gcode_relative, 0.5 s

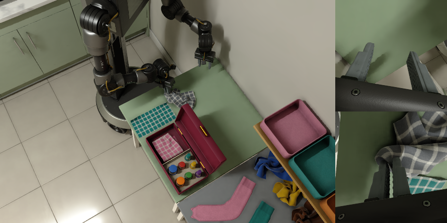R 357 -121 43, 24 -6 -97, 97 -1 24, 7. L 487 110 90, 15 -5 -99, -98 -10 -15, 50. Base. Camera 714 -936 1753, -16 37 -91, 89 46 3

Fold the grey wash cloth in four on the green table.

T1 G91 G1 X-13.9 Y0.2 Z0.8 A-0.1 B0.3 C-1.0 S26.8
T2 G91 G1 X-3.1 Y-17.0 Z-4.1 A-1.0 B1.3 C7.7 S50.3
